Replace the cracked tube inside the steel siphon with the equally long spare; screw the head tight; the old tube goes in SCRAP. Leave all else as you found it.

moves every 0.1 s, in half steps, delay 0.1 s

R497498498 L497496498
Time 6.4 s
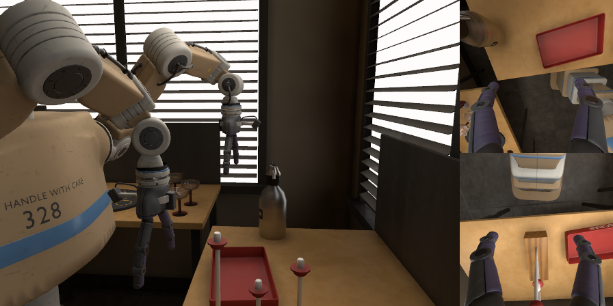C510 R463577402500600500521500598126t500426646i500574647e444487353 L499552505500600500479500402126t500575646i500426647e460475465

R497492498e508506498 L497492498e510504499
R497478498e517508494 L497478498e522504494
R498462499e522502494 L498462499e527496493
R498450499e518492497 L497450498e523482497
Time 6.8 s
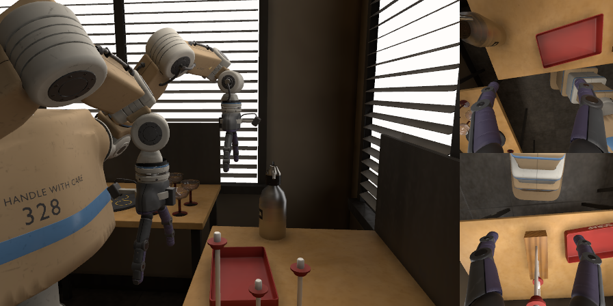C510 R462573402500600500521500598126t500426646i500574647e446488352 L499549505500600500479500402126t500575646i500426647e461475464

R497446498e514484499 L497444498e510466503
R497450498e512482500 L496448500e503460506
R497454498e511482502 L496454500e501460505
R497462498e508478502 L497460498e502462504
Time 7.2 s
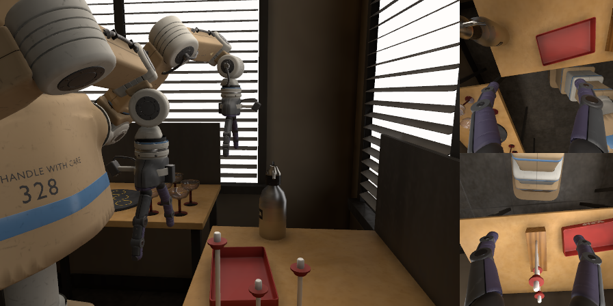C510 R462563402500600500521500598126t500426646i500574647e449485352 L499538505500600500479500402126t500575646i500426647e464469464

R498476499e505478503 L498474499e507470500
Re503488502
hold
hold
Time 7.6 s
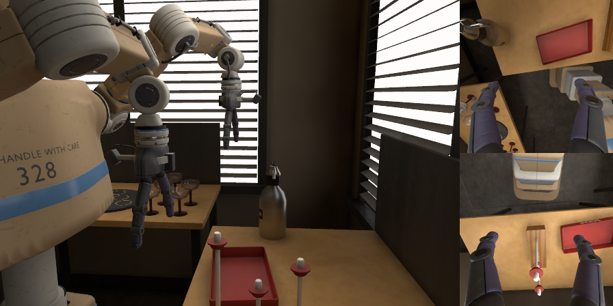C510 R463559402500600500521500598126t500426646i500574647e450481352 L499534505500600500479500402126t500575646i500426647e464462464

hold
hold
B501501502
B504506508
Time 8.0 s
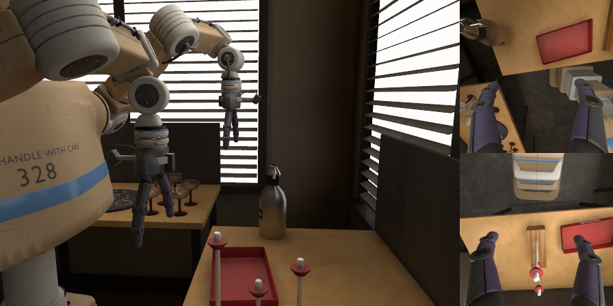C510 R463559402500600500521500598126t500426646i500574647e450481352 L499534505500600500479500402126t500575646i500426647e464462464

B508515518
B512524529
R500498507 B517532540
B521540550
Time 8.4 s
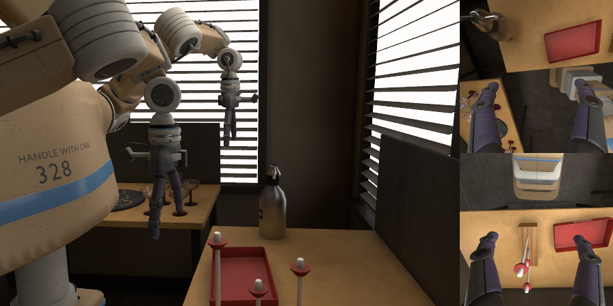C510 R469559413500600500515500599126t500426646i500574647e458481360 L499534518500600501485501401126t500575646i500426647e466462472

B524547558
B526553565
L496498502 B527557569
B529560573
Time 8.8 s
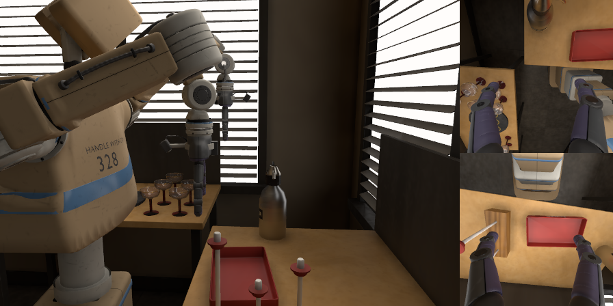C510 R482559445500600500497500600126t500426646i500574647e479481389 L493534554500600500503500400126t500575646i500426647e469462501

B531563577
B530563577
B529561574
B529560573
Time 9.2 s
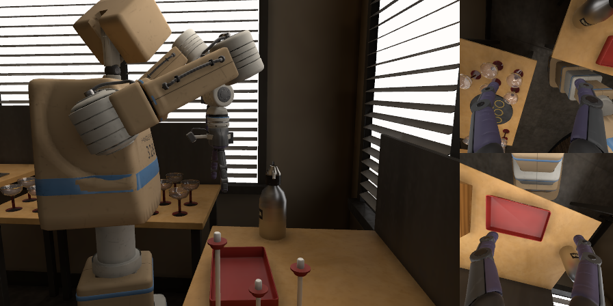C510 R490559489500600499475500597126t500426646i500574647e500481432 L477535597500600500525500403126t500575646i500426647e465462539

B527556569
B524549560
B522544554
B519537546
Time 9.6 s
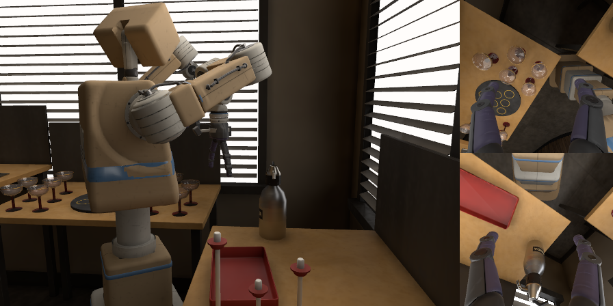C510 R489559527500600500456500590126t500426646i500574647e510481474 L455534630500600500544500410126t500575646i500426647e454462572

B514528535
B510519524
B506511513
hold
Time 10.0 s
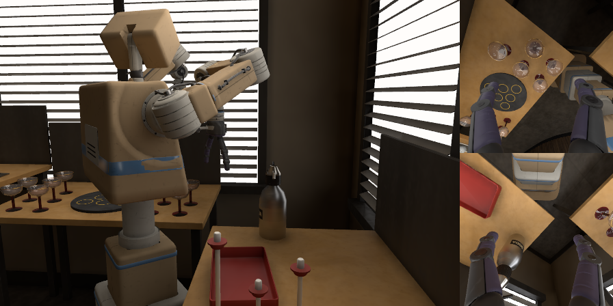C510 R486559545500600500448500585126t500426646i500574647e512481498 L442534644500600500552500415126t500575646i500426647e446462588

hold
hold
hold
hold
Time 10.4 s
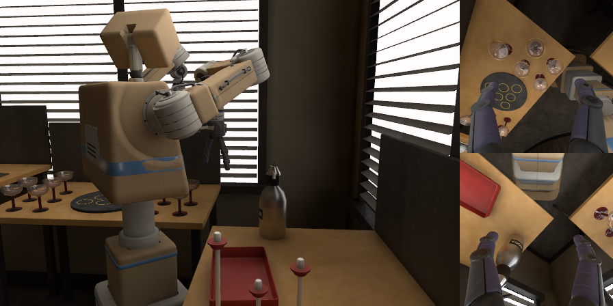C510 R486559545500600500448500585126t500426646i500574647e512481500 L442534644500600500552500415126t500575646i500426647e445462590

R499498498 E493499
E472498
E440496
E406494
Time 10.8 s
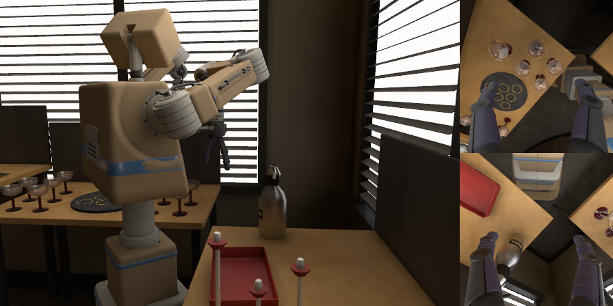C510 R486559545500600500448500585126t500426646i500574647e512481500 L442534645500600500552500415126t500575646i500426647e445462590

E378492
E360490
E355490
E363490
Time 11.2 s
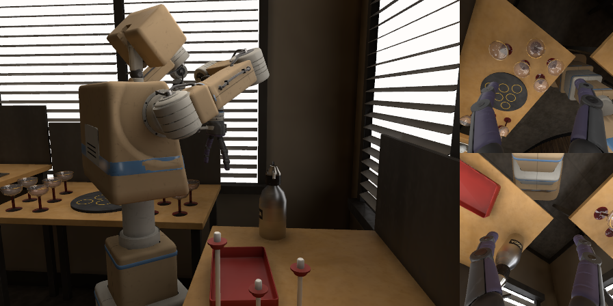C510 R486559545500600500448500585126t500426646i500574647e512481500 L442534645500600500552500415126t500575646i500426647e445462590

E384492
E415494
E451497
hold
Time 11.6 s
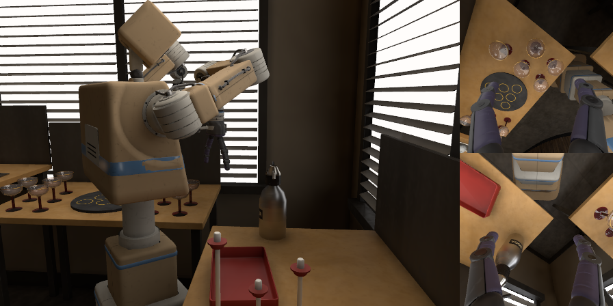C510 R486559545500600500448500585126t500426646i500574647e512481500 L442534645500600500552500415126t500575646i500426647e445462590

hold
hold
hold
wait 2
R508484502510518500500t500508500i500492500e510486482 L493498505503498505500t500495500i500505500
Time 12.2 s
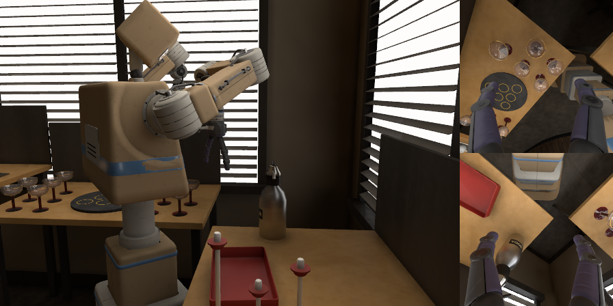C510 R486559545500600500448500585126t500426646i500574647e512481500 L442534645500600500552500415126t500575646i500426647e445462590

R519470506520538502500t500512500i500488500e520468459 L487500516504494511500e498502508
R544460505524560505500t500511500i500489500e527454438 L479502533508490520500t500495500i500505500e498502512
R567456501521578508500t500509499i500490499e524454429 L470506549513486529500t500496500i500504500e503510515
R582458496514582511500t500506500i500489500e525470438 L457512573522478541500t500499500i500501500e520534524
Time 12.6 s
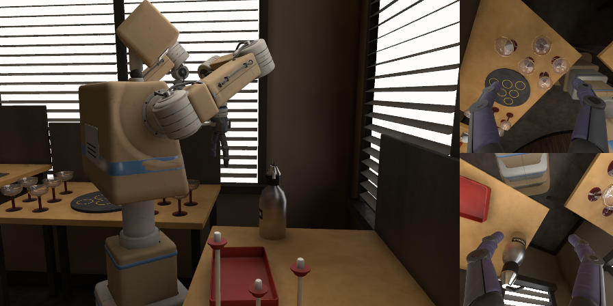C510 R491554547500599511472490595110t500437646i500563647e515475492 L439535649491600503555507417122t500569646i500431647e445462591

R592466490505578513500t500505500i500489500e518480451 L446512595533472551500t500489503i500519504e536564536
R596474487498572512500t500506500i500488500e510490469 L445504611542468557500t500499500i500501500e542586543
R599478483492568511500t500507500i500489500e505496487 L447496620551466559500t500487502i500521502
R598484479488564508500t500507500i500496500e491492504 L457486624566466558500t500504498i500494498
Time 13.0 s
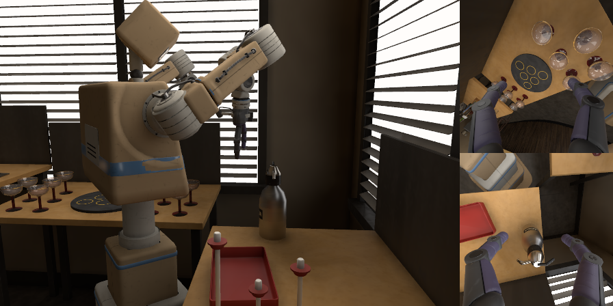C510 R510547546500599516530485594090t500444646i500550647e519470481 L428537669457589517561543434104t500562648i500442649e450473599

R596486476485560505500t500508500i500496500e482492521 L466478622578468558500i500493498
R586490476483552503500t500508500e472496537 L483470607587472552500
R571492482485542501500t500506500i500483498e471504545 L498468589591480543500
R548494485490528500500t500500499i500499500 L511468569597488536500
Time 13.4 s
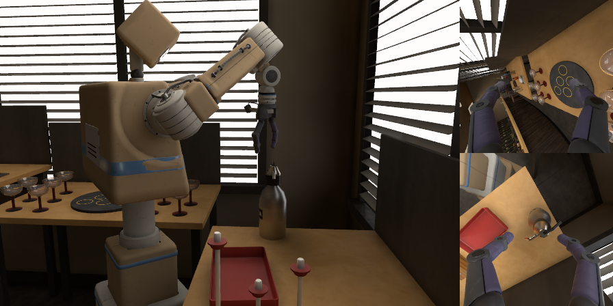C510 R531544542499600505568497573074t500454646i500544647e516468484 L421532695421548538545587483112t500565646i500437647e455495608

R525496489494514499500t500501500 L522470553602496529500
R510498492496506497500 L530476535606506521500
L531482516603514516500
L533488500602524512500
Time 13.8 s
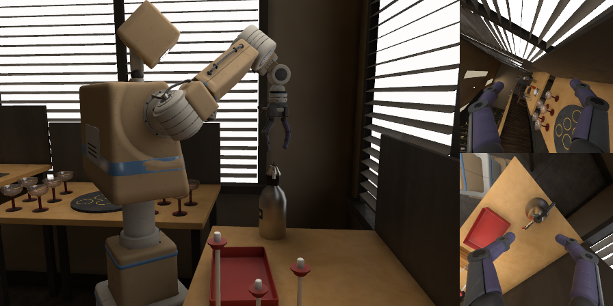C510 R538544540500600500578500563069t500456646i500542647e513469488 L425525708414499550528583549115t500566646i500435647e453518614

L531494490600534508500
L529498479597542505500
L524502472593550502500
L516502469585558503500
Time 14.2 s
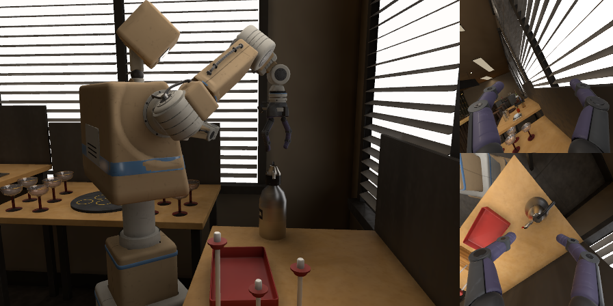C510 R538544540500600500578500563070t500457646i500543647e513469489 L432523707426457552541532585115t500566646i500435647e446537616

L513498466580564506500
L511490465576568509500e429550520
L511484465571574514500e423536529
L513476464563578521500e422528531
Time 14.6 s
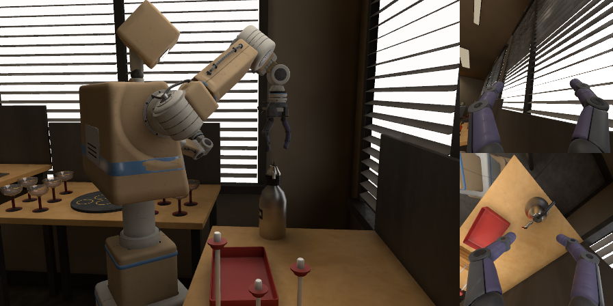C510 R538544540500600500577500563070t500457646i500543647e513469489 L437523701450426545577487563115t500566646i500435647e435551617

L518468463560582526500e421514537
L524460460556582534500
L533458460549580540500
L542456453546580548500
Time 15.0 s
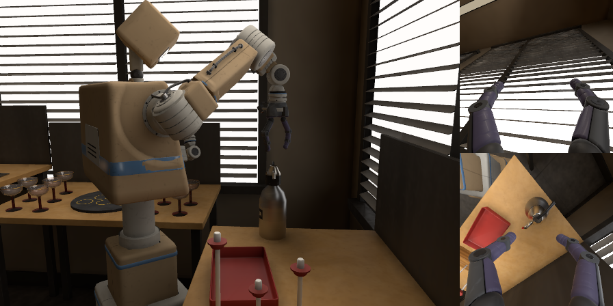C510 R538544540500600500577500563070t500457646i500543647e513469489 L442517694487405527599487503115t500566646i500435647e419555624

L553458449542578553500
L563468441539574561500
L571478432538572567500
L576498423535566572500
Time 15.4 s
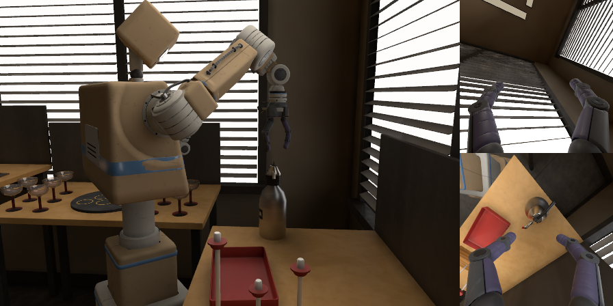C510 R538544540500600500578500563070t500457646i500543647e513469489 L455510684530405492581530450115t500566646i500435647e407547633

L580516416532562576500
L577538409528556577500
L574556407526548576500
L566574405522542572500
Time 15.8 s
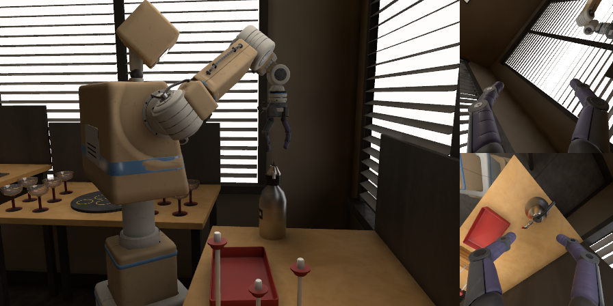C510 R538544540500600500577500563070t500457646i500543647e513469489 L472515667560435452525571435115t500566646i500435647e404536638

L555582407518534563500
L547588405515528556500
L542592400514526552500
L536590399509522545500
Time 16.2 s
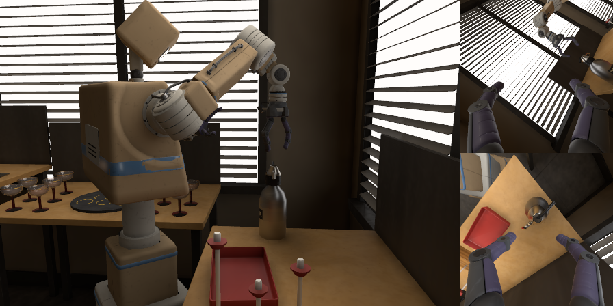C510 R538544540500600500577500563070t500457646i500543647e513469489 L485534648565473429472578444115t500566646i500435647e403531640

L533588396506516540500
L532588390503512535500
L529580387500510531500
L528572379495508527500
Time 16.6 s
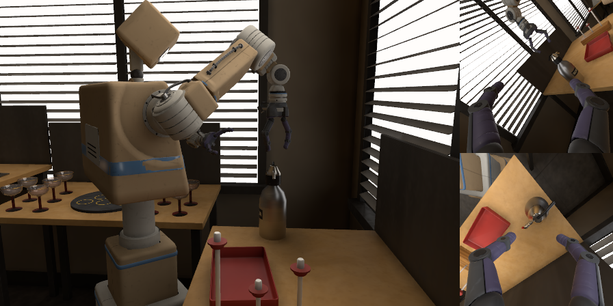C510 R538544540500600500577500563070t500457646i500543647e513469489 L492554626560494420444568453115t500566646i500435647e404532640

L528560379491502523500
L527550375490498520500
L528542371486496518500
L530534369482492517500
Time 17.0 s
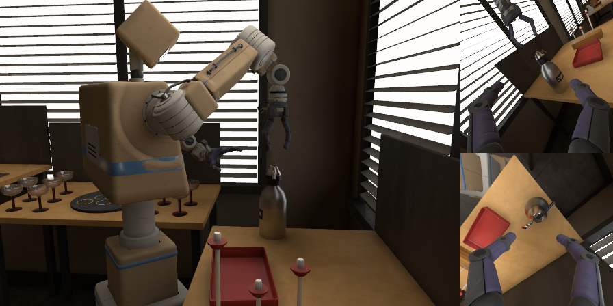C510 R538544540500600500577500563070t500457646i500543647e513469489 L498569600558500419431553451115t500566646i500435647e404542636

L533528366478486518500
L535520364473478521500e498574447
L538516369471472525500
L538516389468464528500
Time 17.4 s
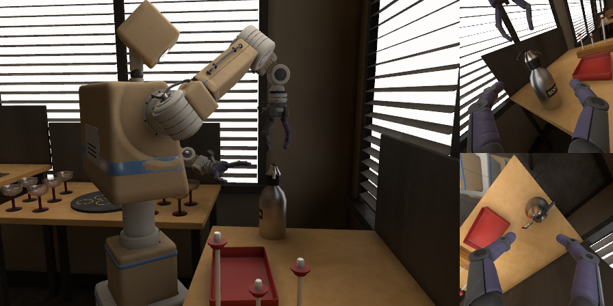C510 R538544540500600500577500563070t500457646i500543647e513469489 L506576573565496424430534438115t500566646i500435647e404557626

L538516414467460532500
L527514448474464527500
L515514476484474521500
L505508493494486511500
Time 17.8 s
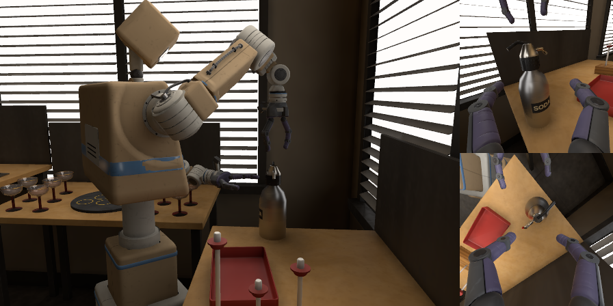C510 R538544540500600500577500563070t500457646i500543647e513469489 L513580555582498443443505418115t500566646i500435647e402571612

hold
hold
hold
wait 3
R495496495 L498494498
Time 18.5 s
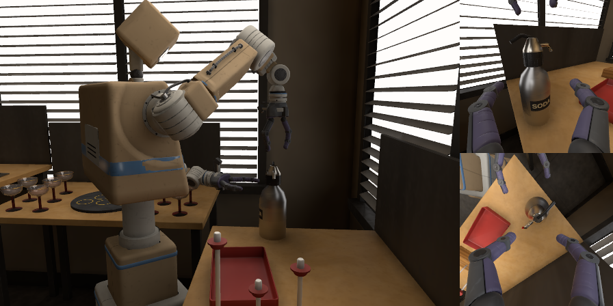C510 R538544540500600500577500563070t500457646i500543647e513469489 L514581554586500448448500414115t500566646i500435647e401573609

hold
hold
R499498496
hold
R496500497t500505500i500495500 L501500496t500496500i500503500
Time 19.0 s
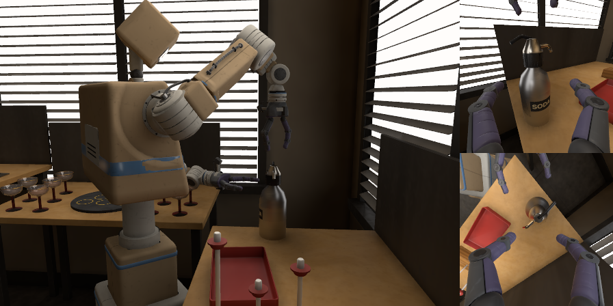C510 R538543539500600500577500563070t500457646i500543647e513469489 L514581554586500448448500414115t500566646i500435647e401573609

R491512506500496500500 L507510493t500490501i500512502
R485526515500494502500t500501500i500499500 L516526491t500497500i500503500
R485544513502494502500t500509499i500486498 L529546485498500500500t500489502i500517502
R488558508t500501500i500498500 L543562480t500503500i500496499
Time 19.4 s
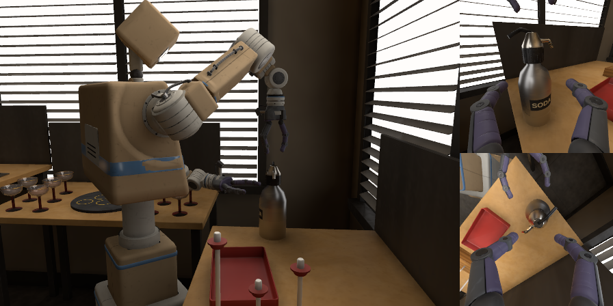C510 R536547542500600500576501565062t500460646i500539647e513471490 L517585553586500448448500414102t500560646i500442648e403574607

R494564501t500510499i500486498 L555560468
R498564498t500497500i500505500 L562544463
R499556496i500505500 L565526462
R496548497 L563516460
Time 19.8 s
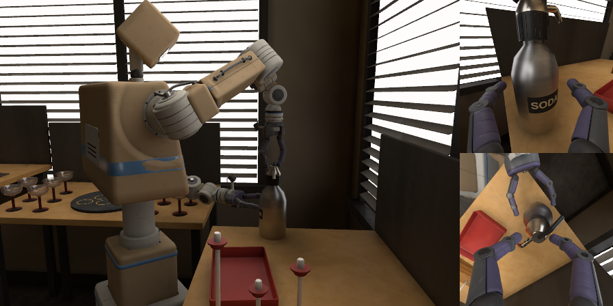C510 R535562543499600500575501566050t500466646i500532646e518478491 L529597547585499448448500415106t500562647i500439647e415576598

R498534498 L549506467
R496528497 L538500475
R496516497 L528498481
L522498484
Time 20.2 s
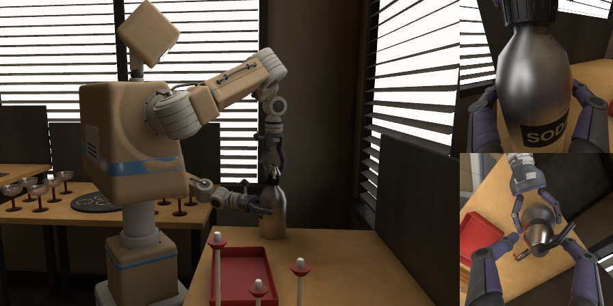C510 R535569543499600500575501566060t500462646i500538646e521483491 L540598540585499448448500415107t500562647i500438647e427574589

L510498490
L503496496
hold
hold
hold
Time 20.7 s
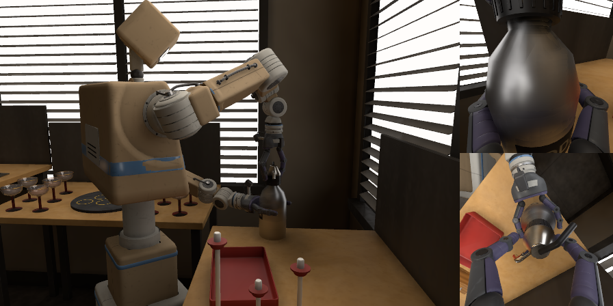C510 R535570543499600500575500566060t500462646i500538646e522484491 L542598539586499448448500414108t500562647i500438647e431573586

hold
hold
R498498500 L498498502
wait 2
R496496499
hold
Lt500489500i500510500
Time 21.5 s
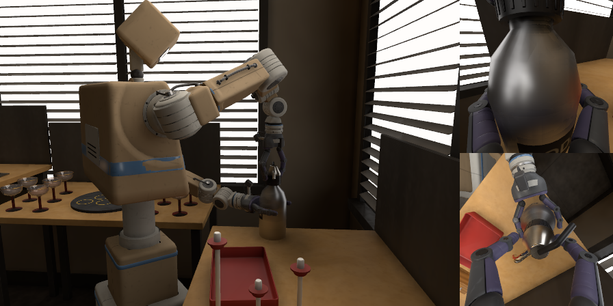C510 R535570543499600500575500566060t500462646i500538646e522484491 L542599539586499448448500414108t500562647i500438647e431573586

R498498498 Lt500488500i500511500
Li500511500
Lt500495500i500511500
Lt500497500i500511500
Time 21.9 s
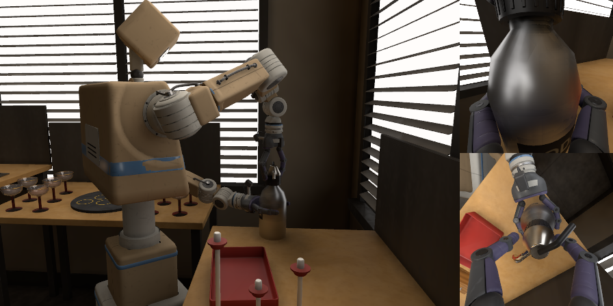C510 R535570543499600500575500566060t500462646i500538646e522484491 L542599539586499448448500414087t500551647i500448647e431573586

Lt500496500i500511500
Lt500494500i500498500
Lt500498500i500508500
Lt500480498i500534493
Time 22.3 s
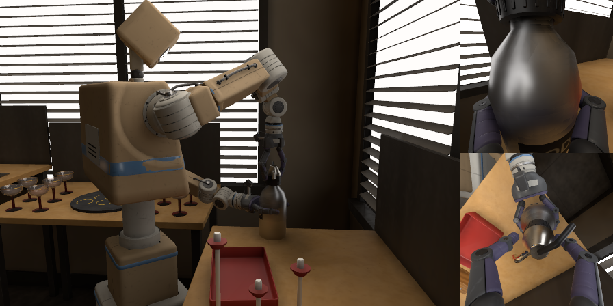C510 R535570543499600500575500566060t500462646i500538646e522484491 L542599539586499448448500414076t500548647i500456647e431573586

Lt500464492i500557478
Lt500455487i500561471
Li500558473
Lt500460489
hold
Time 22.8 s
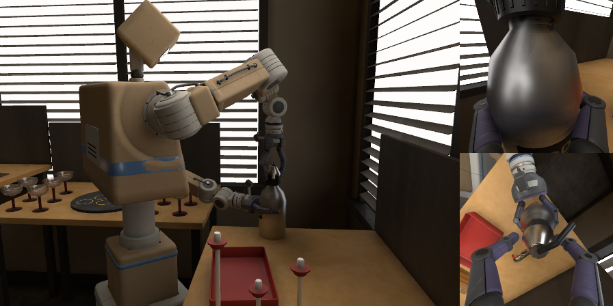C510 R535570543499600500575500566060t500462646i500538646e522484491 L542599539586499448448500414065t500543645i500462645e431573586

hold
R498498500500482498500t500505500i500495500e493494507
R498498500500466498500
R496496499500456500500t500505500
R496498499500454500500t500504500i500494500
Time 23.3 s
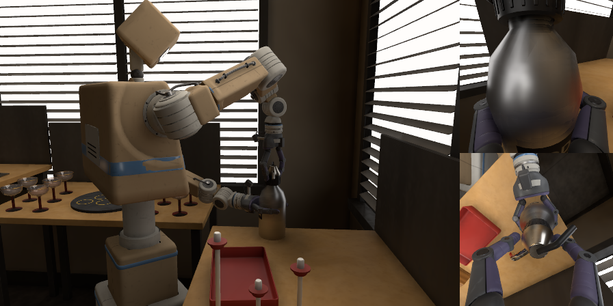C510 R535570543500600500566500575053t500465646i500535646e521482491 L542599539586499448448500414065t500544645i500462645e431573586

R498498500498454500500t500515497i500477495
R498496500498454500500t500525492i500463487
R496496497500454500500t500497500i500500501
R498496498500454500500
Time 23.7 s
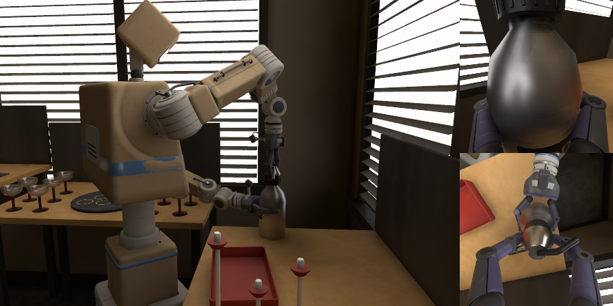C510 R535570543500600499538501593043t500472645i500531646e519481492 L542599539586499449449500414065t500544645i500462644e431573586

R498496498500452500500t500495501 Li500554477
R500498500500450500500t500497501i500499500 L494498501
R500498498500446500500t500497501
R500496498500442498500i500498499e497502505
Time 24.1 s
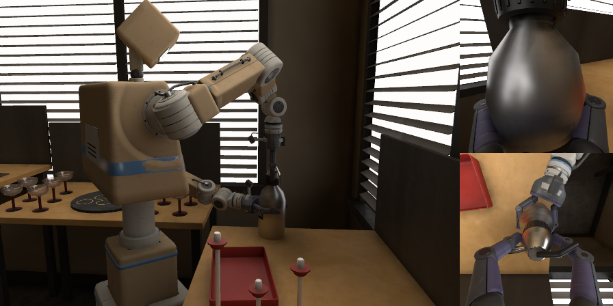C510 R535570543500600500510500599049t500468646i500533647e518480492 L543599539588500453453500412061t500543645i500465643e430574584

R500498500500440498500
R500498500500440498500i500498499
R500496500500448498500e497502505 Li500551478
R500498498500458498500t500499500
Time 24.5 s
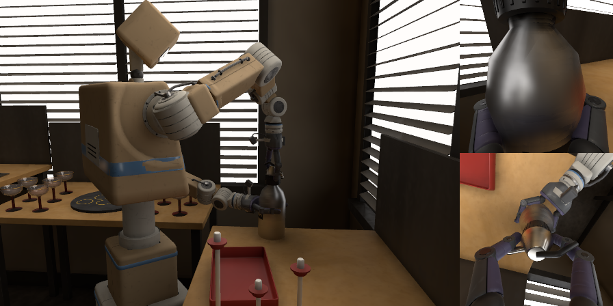C510 R535569544500600500475500597049t500467646i500532647e518479492 L543598539588500452452500412061t500543645i500465643e430574585

R500498498500474498500
hold
Rt500501500
Ri500498500
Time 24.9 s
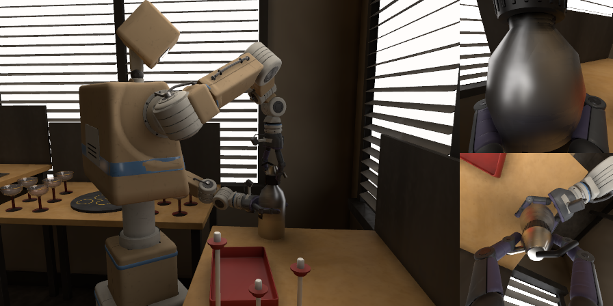C510 R535569544501600500456500590049t500466646i500532646e518479492 L542599539586499449449500414061t500543645i500465643e431573586

R500496498500496500500
R500496498500478500500i500497500
R500498498500454500500e501506504
R498498498500426500500e504508503
